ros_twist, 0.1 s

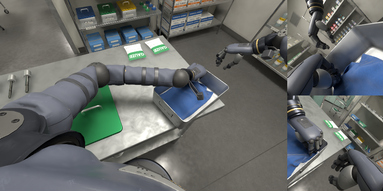R 697 -158 102, -1 10 -99, 34 93 9, 18, tips 15 30 124, 21 63 126, 4 64 125, -13 64 121, -27 66 109. L 626 -66 34, 45 -10 -89, -73 54 -42, 0, tips 14 -40 125, 22 -50 125, 4 -49 126, -12 -47 122, -27 -49 109. Camera 116 27 539, 51 21 -83, 38 -93 0

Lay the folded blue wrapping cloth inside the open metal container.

right_twist: {linear: {x: 0.000, y: 0.000, z: 0.000}, angular: {x: 0.00, y: 0.00, z: 0.00}}
right_gripper: {position: 0.019}
right_thumb: {thumb_x: 0.000, thumb_y: 0.000, thumb_z: 0.000}
right_index: {index_x: 0.000, index_y: 0.000, index_z: 0.000}
right_middle: {middle_x: 0.000, middle_y: 0.000, middle_z: 0.000}
right_ring: {ring_x: 0.000, ring_y: 0.000, ring_z: 0.000}
right_little: {little_x: 0.000, little_y: 0.000, little_z: 0.000}
left_twist: {linear: {x: 0.007, y: 0.000, z: -0.025}, angular: {x: 0.01, y: -0.10, z: 0.00}}
left_gripper: {position: 0.000}
left_thumb: {thumb_x: 0.000, thumb_y: 0.000, thumb_z: 0.000}
left_index: {index_x: 0.000, index_y: 0.000, index_z: 0.000}
left_middle: {middle_x: 0.000, middle_y: 0.000, middle_z: 0.000}
left_ring: {ring_x: 0.000, ring_y: 0.000, ring_z: 0.000}
left_little: {little_x: 0.000, little_y: 0.000, little_z: 0.000}
